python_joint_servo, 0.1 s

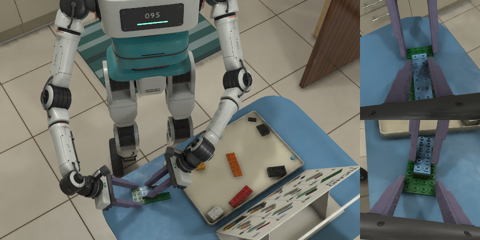R joints 45 22 -35 47 -94 81 -92, 549 -125 17, -5 73 -68, 100 6 0, 62. L joints 48 9 -53 61 -105 64 -56, 545 -73 44, 5 -67 -74, -100 -7 0, 31. Torso joints 398. Base. Camera 1241 -133 1462, -56 12 -82, 18 98 3
right.servo_j([0.785, 0.378, -0.619, 0.829, -1.635, 1.418, -1.606])
right.gripper.move(0.062)
left.servo_j([0.844, 0.157, -0.922, 1.071, -1.834, 1.109, -0.974])
left.gripper.move(0.031)
torso.move(0.398)
base.move(0.000, 0.000, 0.000)

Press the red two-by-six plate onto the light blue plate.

right.servo_j([0.783, 0.377, -0.620, 0.831, -1.637, 1.418, -1.609])
right.gripper.move(0.052)
left.servo_j([0.848, 0.153, -0.929, 1.058, -1.840, 1.119, -0.967])
left.gripper.move(0.000)
torso.move(0.397)
